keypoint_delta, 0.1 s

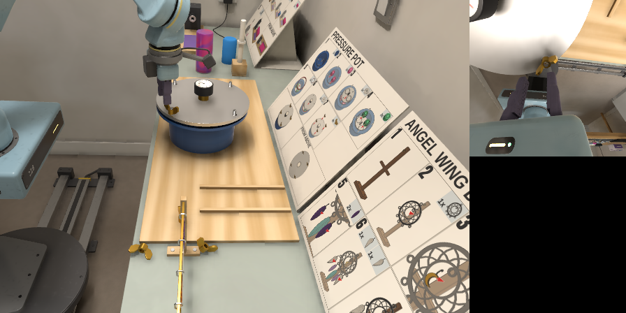R -118 390 709, 0 100 0, 41 0 -91, 32. Base. Camera 549, 5 60 79, 100 -8 0

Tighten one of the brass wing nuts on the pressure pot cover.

R500500500482500487518500513 B500500500
